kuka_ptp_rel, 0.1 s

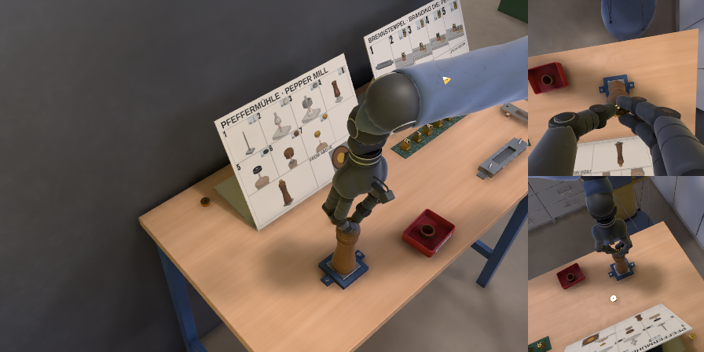R joints 137 40 -120 119 -76 32 85, 641 -221 187, 0 0 -100, 20 98 0, 1, tips 0 -11 173, 15 10 175, -15 15 176. Torso joints 530. Base. Camera 237 337 1034, 53 -43 -73, -63 -77 -1

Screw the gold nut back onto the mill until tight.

PTP_REL {A1 -0.52, A2 0.28, A3 0.82, A4 0.05, A5 -0.64, A6 -0.36, A7 9.89}
GRIP(0.0)
SET_thumb({thumb_x 0.0, thumb_y -0.7, thumb_z 1.6})
SET_middle({middle_x 0.0, middle_y 0.6, middle_z 1.4})
